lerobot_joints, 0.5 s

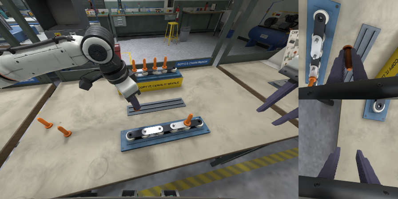R joints 107 82 -81 118 -75 112 -63, 335 -387 187, 0 0 -100, 98 20 0, 40. L joints 93 34 -81 113 91 -86 27, 427 57 125, 15 -21 -97, 80 60 0, 15. Torso joints 332. Base. Camera 150 0 451, 69 0 -72, 0 -100 0
{"right_j1.pos": 107.4, "right_j2.pos": 82.1, "right_j3.pos": -80.5, "right_j4.pos": 117.8, "right_j5.pos": -74.7, "right_j6.pos": 112.2, "right_j7.pos": -62.9, "right_grip.pos": 31, "left_j1.pos": 93.5, "left_j2.pos": 34.0, "left_j3.pos": -80.9, "left_j4.pos": 113.2, "left_j5.pos": 90.5, "left_j6.pos": -85.7, "left_j7.pos": 26.7, "left_grip.pos": 12, "t1.pos": 331.6, "forward.pos": 0.0, "left.pos": 0.0, "turn_left.pos": 0.0}

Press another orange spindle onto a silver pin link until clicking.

{"right_j1.pos": 107.2, "right_j2.pos": 82.3, "right_j3.pos": -80.6, "right_j4.pos": 117.9, "right_j5.pos": -74.8, "right_j6.pos": 111.9, "right_j7.pos": -63.0, "right_grip.pos": 31, "left_j1.pos": 93.8, "left_j2.pos": 15.1, "left_j3.pos": -81.4, "left_j4.pos": 105.8, "left_j5.pos": 91.1, "left_j6.pos": -84.2, "left_j7.pos": 20.9, "left_grip.pos": 5, "t1.pos": 333.0, "forward.pos": 0.0, "left.pos": 0.1, "turn_left.pos": 0.0}
